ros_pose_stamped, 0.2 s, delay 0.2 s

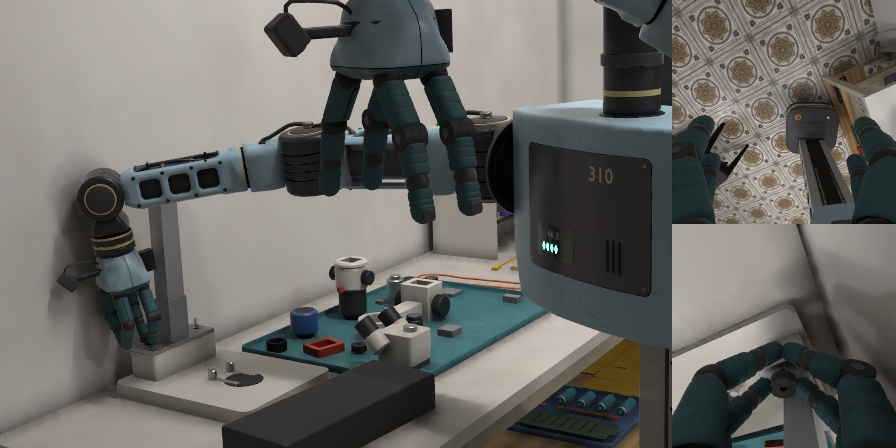R 444 -616 87, -14 -1 -99, 6 -100 0, 0, tips 18 -8 128, 19 6 127, -19 17 131, -19 -18 130. L 494 237 430, 0 0 -100, 0 -100 0, 112, tips 19 66 131, 19 -66 131, -19 -66 131, -19 66 131. Base. Camera 886 901 567, -45 -87 -20, -88 47 -5
right_pose: {position: {x: 0.4438, y: -0.6161, z: 0.0872}, orientation: {x: 0.997, y: 0.028, z: -0.070, w: 0.002}}
right_gripper: {position: 0.0000}
right_thumb: {thumb_x: 0.0185, thumb_y: -0.0076, thumb_z: 0.1279}
right_index: {index_x: 0.0186, index_y: 0.0057, index_z: 0.1266}
right_middle: {middle_x: -0.0186, middle_y: 0.0170, middle_z: 0.1308}
right_ring: {ring_x: -0.0186, ring_y: -0.0179, ring_z: 0.1305}
left_pose: {position: {x: 0.4942, y: 0.2366, z: 0.4302}, orientation: {x: -1.000, y: 0.000, z: 0.001, w: 0.000}}
left_gripper: {position: 0.1117}
left_thumb: {thumb_x: 0.0186, thumb_y: 0.0661, thumb_z: 0.1310}
left_index: {index_x: 0.0186, index_y: -0.0661, index_z: 0.1310}
left_middle: {middle_x: -0.0186, middle_y: -0.0661, middle_z: 0.1310}
left_ring: {ring_x: -0.0186, ring_y: 0.0661, ring_z: 0.1310}
base: {forward: 0.0000, left: 0.0000, turn_left: 0.000}

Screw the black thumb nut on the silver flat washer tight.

right_pose: {position: {x: 0.4408, y: -0.6042, z: 0.0861}, orientation: {x: 0.937, y: 0.343, z: -0.063, w: 0.028}}
right_gripper: {position: 0.0319}
right_thumb: {thumb_x: 0.0185, thumb_y: -0.0243, thumb_z: 0.1311}
right_index: {index_x: 0.0186, index_y: 0.0243, index_z: 0.1308}
right_middle: {middle_x: -0.0186, middle_y: 0.0248, middle_z: 0.1308}
right_ring: {ring_x: -0.0186, ring_y: -0.0244, ring_z: 0.1309}
left_pose: {position: {x: 0.4946, y: 0.2367, z: 0.4297}, orientation: {x: -1.000, y: 0.000, z: 0.001, w: 0.000}}
base: {forward: 0.0001, left: 0.0001, turn_left: 0.001}
